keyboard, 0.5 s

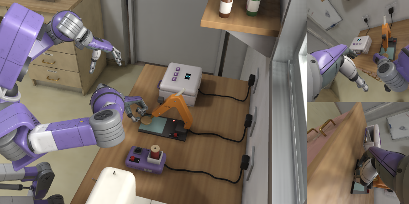R -42 936 948, 53 79 -32, 52 -1 85, 5, tips 18 32 106, 18 61 107, 6 44 74, -10 40 66. L -184 704 1003, 0 100 0, -88 0 -48, 96, tips 15 12 123, 21 -106 124, 4 -106 125, -13 -107 122. Camera 947, 0 66 75, 100 -1 0

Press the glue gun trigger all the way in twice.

R> d18 s12
